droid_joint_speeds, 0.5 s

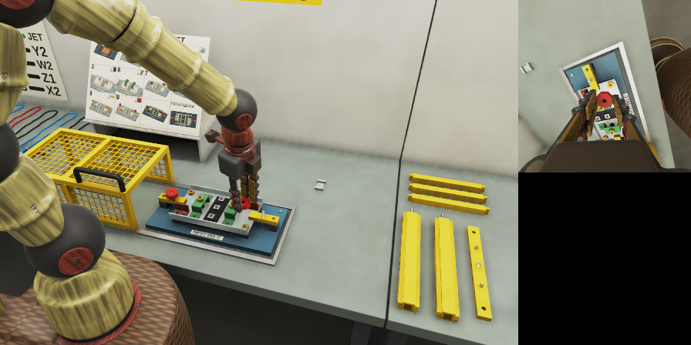R joints 40 -16 36 118 15 37 60, 361 -217 954, 18 5 -98, -92 37 -15, 33. Torso joints 160. Camera -364 -461 1603, 77 22 -60, 25 -97 -2

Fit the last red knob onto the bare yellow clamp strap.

[-0.14, 0.02, 0.00, -0.07, -0.24, 0.06, -0.86, 0.82, 0.000]
